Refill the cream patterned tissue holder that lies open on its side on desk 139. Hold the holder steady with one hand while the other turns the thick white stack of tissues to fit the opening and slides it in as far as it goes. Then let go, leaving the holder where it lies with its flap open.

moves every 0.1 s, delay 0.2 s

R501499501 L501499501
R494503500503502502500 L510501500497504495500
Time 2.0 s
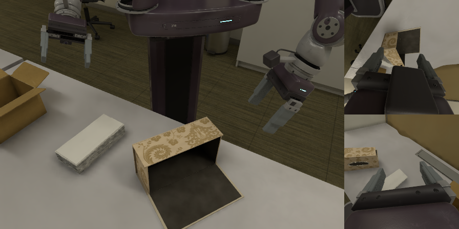C542 R434588394514544411410469470094e420494446 L556604364461592493510496401094e573498412

R484508499507506505500 L524505499492511487500
R478511498510508506500 L533505497489516482500
R477512498511509506500 L534503495487517481500
R476511498511510507500 L531500492487518481500
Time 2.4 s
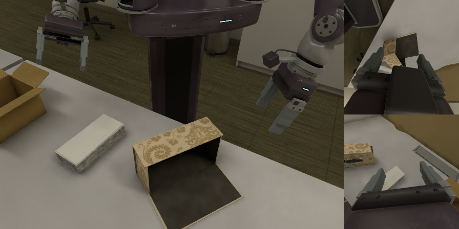C542 R427593393504554416410466474094e422492443 L566606363478597487491484402094e573497413

R476510499510510507500 L528498490487519481500
R477508500510511506500 L524495488486519482500
R477506500510511505500 L520492486486519484500
R479504500510512505500 L515489485486520485500
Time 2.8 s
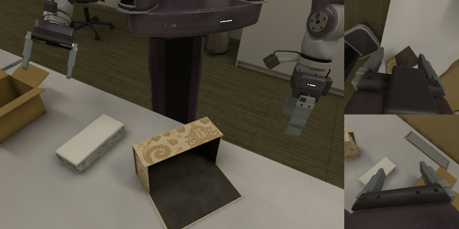C542 R417597392487565425410461482094e426490437 L577605358498596471460473413094e573495416

R480503501510512505500 L511487485486521485500
R482502502510513504500 L506486484486522486500
R484500501509513503500 L502485485486522488500
R488498501508514502500 L498483486486522489500
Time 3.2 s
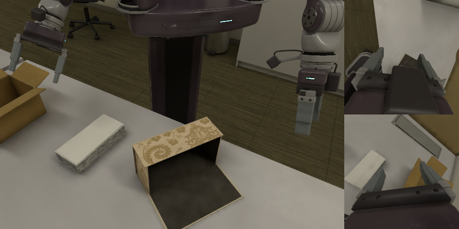C542 R408599391471574439410457492094e431488431 L580599351506588452429470436094e572492418

R491496501508514501500 L494483487486523490500
R496496500507514500500 L488483489486523491500
R500496498505515499500 L482482492486523492500
R504496498504515497500 L477482495486524493500
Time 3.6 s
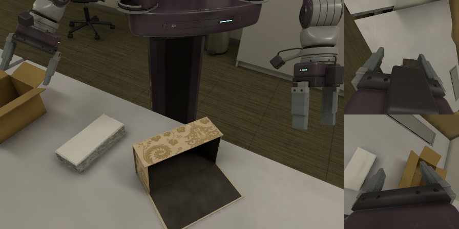C542 R405599391460579453410457503094e438484426 L577593346500577436410472466094e572491420

R508495497503514496500 L474482499487525494500
R514495495502514494500 L471483502487525495500
R518495493501513493500 L469483506487525496500
R522496491500513492500 L466483510488526497500
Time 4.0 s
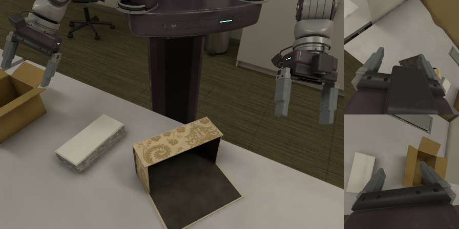C542 R408597389456583466410461521094e446481421 L566586344483564425402480505094e572489422

R525496490498512491500 L464485516488526498500
R528496488497511489500 L463485521489526499500
R531496486496510488500 L463486527489527500500
R533495485495509488500 L463486532490527502500
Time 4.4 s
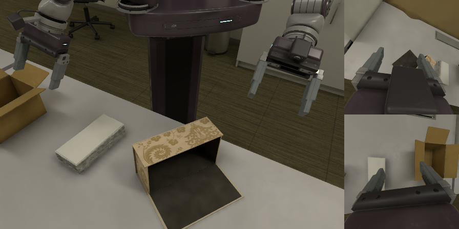C542 R418596385462588473411473538094e453478419 L550579350457553427411489544094e572488424

R533494485495508489500 L464487536491527503500
R533494484495507488500 L465487540491528503500
R533494484494506488500 L466488545491528504500
R524494488495504491500 L476490535494521503500
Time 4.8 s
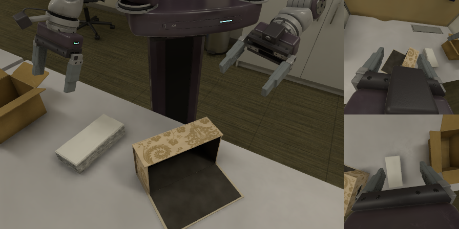C542 R432594378474592471414491550094e459476418 L534574364430542443436497576094e572487425

R511496496 L490495518498510502500
hold
hold
R500499500
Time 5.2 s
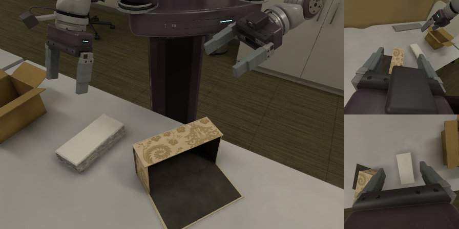C542 R439593375480593468416500554094e462476420 L527571373419537455451500587094e572487426

hold
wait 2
L501498502
hold
L501499501
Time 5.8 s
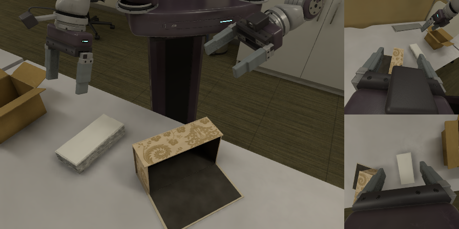C542 R439593375480593468415500553094e462476420 L528571373419537455451499587094e572487426

hold
hold
R501502501e500503499 L500503501e500503499
R501508501e500508499 L500508501e500509499
R500514501e500515500 L500514501e500515500
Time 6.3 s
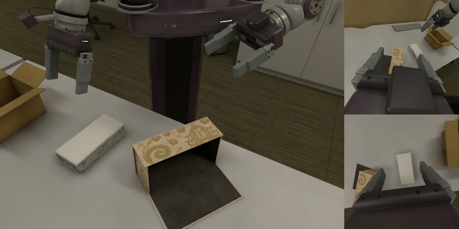C542 R439593375480593468416500554094e462476420 L528572373419537455451500587094e572487426

R500519502e500520500 L501519502e500519500
R500523502e500524499 L501523502e501523498
R501526502e500527499 L501526501e500525497
R501524501e500524500 L500523501e500524499
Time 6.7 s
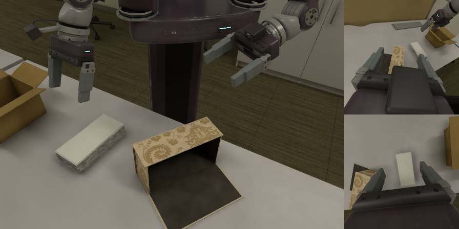C542 R439602375480593468415500553094e462485420 L528580373419538455451499587094e572495425

R500522501e500523500 L500521501e500522500
R500520501e500522500 L500521501e500522500
R500520501e500522501 L500521501e500522500
R500520501e500522500 L501520501e500521501
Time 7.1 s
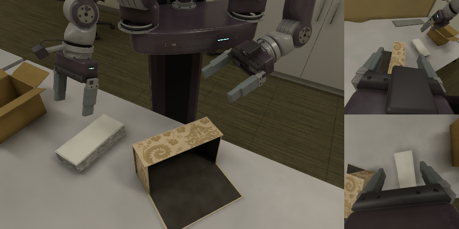C542 R439613375480593468415500553094e462495420 L528592373419537455451499587094e572506424

R500521501e500522500 L501521502e500522500
R501520501e500521500 L500521502e500522500
R501520501e500521500 L500520501e500521500
R500519502e500520500 L500519501e500520501
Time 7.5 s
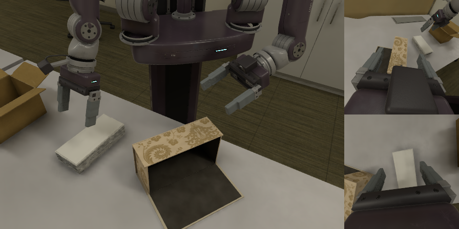C542 R439623375480593468415500553094e462504420 L528601373419537455451499587094e572515424

R500520501e500521500 L501520501e500521500
R500520501e500521500 L501520501e500521500
R501520501e500521501 L500520501e500521500
R501519501e500521501 L500520501e500521501
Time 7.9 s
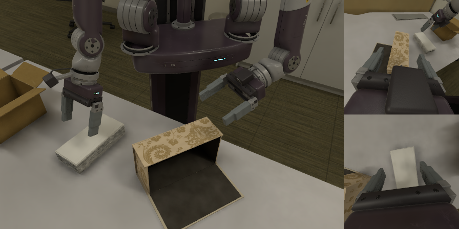C542 R439631375480593468415500553094e462513420 L528609373419537455451499587094e572524424

R500517501e500519501 L500518502e500519502
R500513501e500515501 L501513502e500515504
R500508501e500509501 L501507501e500510503
hold
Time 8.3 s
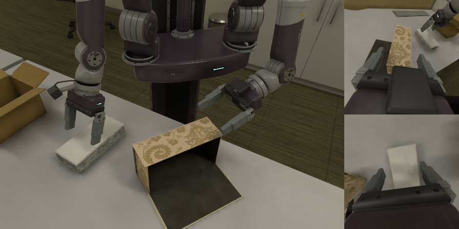C542 R439639375480593468415500553094e462521420 L528617373419537455451499587094e572532425

R501500502 L500500501
hold
hold
hold
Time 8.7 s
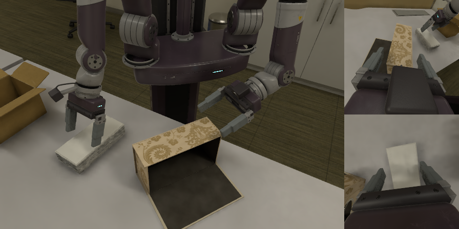C542 R439639375480593468415500553094e462522420 L528618373419537455451499587094e572533426

R500508504500501500500 L497509500499501500500
R500517507 L495518499
R500520506 L496522500
R500520504 L499521501
R501520502e501521501 L501514501e501510492
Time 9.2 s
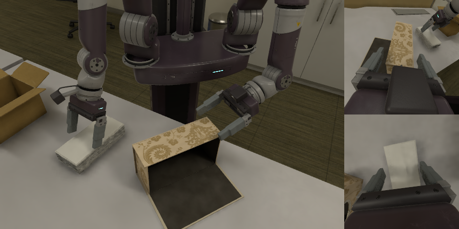C542 R439644377480593469416500554094e462527420 L526623373419537455452500588094e571538421

R501518502 L501507502500500499500
R501511502 L500502501
R500504501
hold
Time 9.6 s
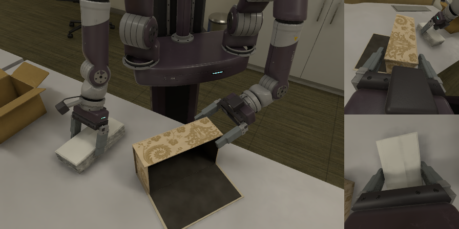C542 R439653377480593469416500554094e462535421 L526628373419538455452501588094e572541419

hold
R500499501500501500482 L501499501500500500474
hold
R501499501500500500500
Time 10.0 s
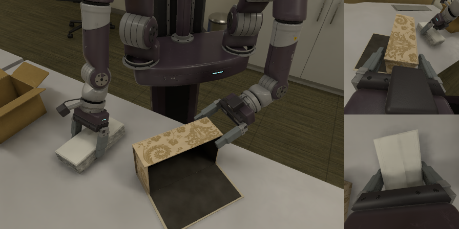C542 R439653377479593469416500555079e461535420 L526628373419538456452500588092e572541419

hold
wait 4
R500499502
hold
hold
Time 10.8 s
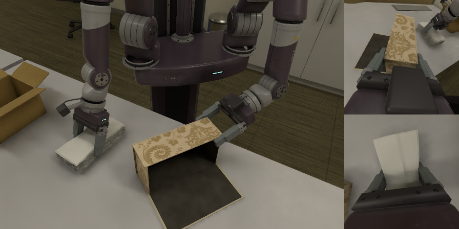C542 R439653377479593469416500555078e461535420 L526628373419538455452501588081e572541419

hold
R501485494
R501473486
R503475471
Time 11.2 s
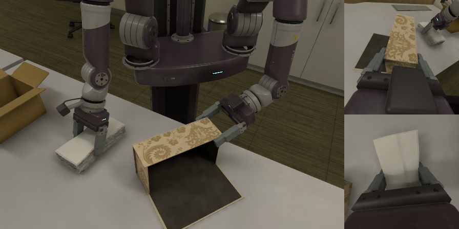C542 R439649376479593469416500555078e462533420 L526628373419538455452501588081e572541419

R506484457
R508492451500502500500
R508495451499504500500
R508496453499505500500
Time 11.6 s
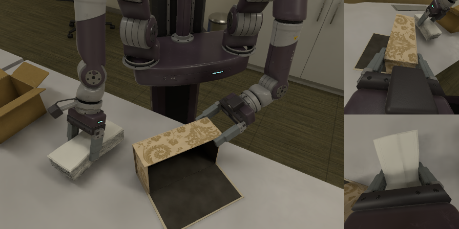C542 R441644358479593470418499557078e462526406 L526628372419538456452500588081e572541419

R509496455499506500500
R511497455499508500500
R513497452498510500500
R516498450499511500500
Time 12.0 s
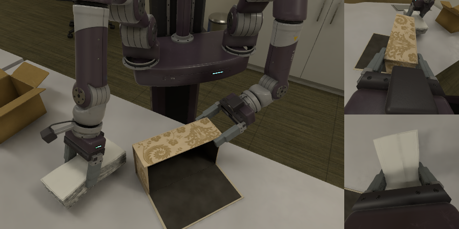C542 R445644341476593472423499564078e465531396 L526628373419538455452500588081e572541419

R520498450499512500500
R526498453499513499500
R534497460499513499500
R542497469499512500500
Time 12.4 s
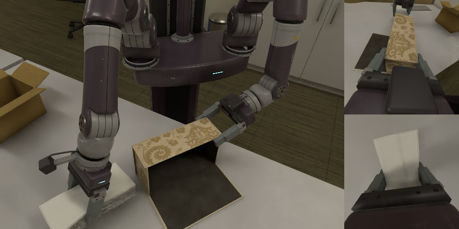C542 R455644318471593478438499578078e472542385 L526628373419538456452500588080e572541419

R549498485499510500500
R553498500499508500500
R553498512499506500500
R552500519499504500500
